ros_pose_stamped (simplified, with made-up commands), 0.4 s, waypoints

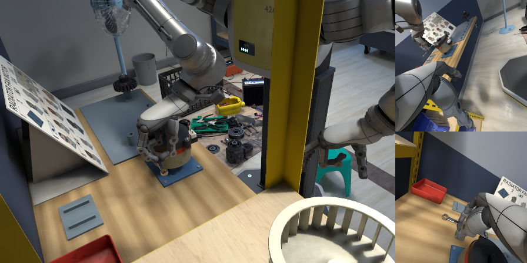R 611 96 106, 21 5 -98, 90 -40 17, 0, tips 18 43 123, 20 60 124, 7 49 68, -11 47 61. L 330 369 52, 0 -1 -100, -47 88 0, 104, tips 9 10 133, 26 -112 134, 7 -112 135, -11 -43 71. Base. Camera 901 583 553, -53 -63 -56, -72 69 -8
right_pose: {position: {x: 0.6108, y: 0.0961, z: 0.1060}, orientation: {x: 0.832, y: 0.544, z: 0.100, w: 0.038}}
right_gripper: {position: 0.0000}
right_thumb: {thumb_x: 0.0183, thumb_y: 0.0428, thumb_z: 0.1227}
right_index: {index_x: 0.0199, index_y: 0.0600, index_z: 0.1240}
right_middle: {middle_x: 0.0073, middle_y: 0.0486, middle_z: 0.0680}
right_ring: {ring_x: -0.0106, ring_y: 0.0466, ring_z: 0.0608}
left_pose: {position: {x: 0.3299, y: 0.3691, z: 0.0519}, orientation: {x: 0.245, y: -0.970, z: 0.002, w: 0.002}}
left_gripper: {position: 0.1037}
left_thumb: {thumb_x: 0.0088, thumb_y: 0.0101, thumb_z: 0.1328}
left_index: {index_x: 0.0261, index_y: -0.1120, index_z: 0.1345}
left_middle: {middle_x: 0.0068, middle_y: -0.1124, middle_z: 0.1351}
left_ring: {ring_x: -0.0106, ring_y: -0.0433, ring_z: 0.0712}
base: {forward: 0.0000, left: 0.0000, turn_left: 0.000}

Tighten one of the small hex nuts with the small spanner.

right_pose: {position: {x: 0.6102, y: 0.1020, z: 0.1057}, orientation: {x: 0.835, y: 0.540, z: 0.100, w: 0.038}}
right_thumb: {thumb_x: 0.0192, thumb_y: 0.0522, thumb_z: 0.1187}
right_index: {index_x: 0.0211, index_y: 0.0512, index_z: 0.1193}
right_middle: {middle_x: 0.0073, middle_y: 0.0486, middle_z: 0.0679}
right_ring: {ring_x: -0.0106, ring_y: 0.0460, ring_z: 0.0615}
left_pose: {position: {x: 0.3304, y: 0.3693, z: 0.0520}, orientation: {x: 0.245, y: -0.970, z: 0.003, w: 0.002}}
left_gripper: {position: 0.1031}
left_thumb: {thumb_x: 0.0084, thumb_y: 0.0103, thumb_z: 0.1334}
left_index: {index_x: 0.0261, index_y: -0.1121, index_z: 0.1345}
left_middle: {middle_x: 0.0072, middle_y: -0.1132, middle_z: 0.1355}
left_ring: {ring_x: -0.0106, ring_y: -0.0433, ring_z: 0.0713}
base: {forward: 0.0000, left: 0.0002, turn_left: 0.000}
